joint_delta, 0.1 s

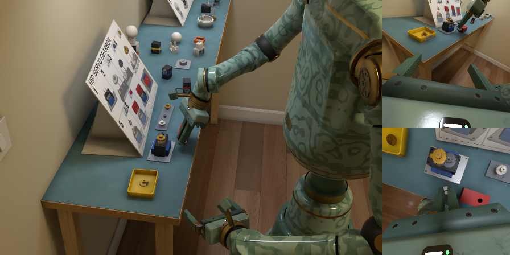R joints 19 32 -45 106 49 -88 -125, 423 -166 46, 37 12 -92, 31 -95 0, 9. L joints -3 33 -22 88 129 -56 92, 366 149 52, 35 -89 -29, -93 -36 -4, 110. Torso joints 466. Base. Camera 480 1037 982, -6 -80 -60, -100 5 2

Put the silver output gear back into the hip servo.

R535509519547577416521491 L500500500500500500501500
